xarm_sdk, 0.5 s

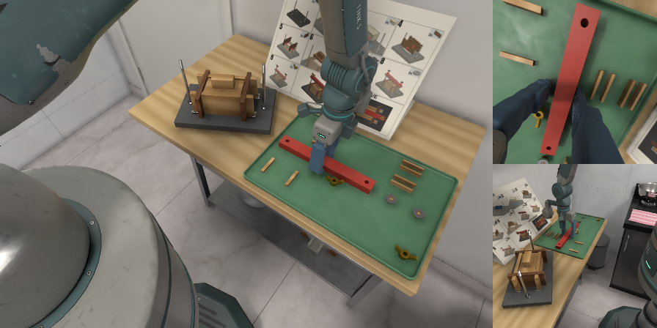R 539 -247 822, 0 0 -100, 97 -22 0, 41. Camera 47 -293 1412, 53 29 -80, 43 -90 -5
arm.set_servo_cartesian([538.8, -247.3, 821.5, -179.8, 0.2, 77.1])
arm.set_gripper_position(388)

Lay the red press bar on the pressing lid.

arm.set_servo_cartesian([535.6, -245.8, 817.8, -179.8, 0.2, 77.1])
arm.set_gripper_position(322)
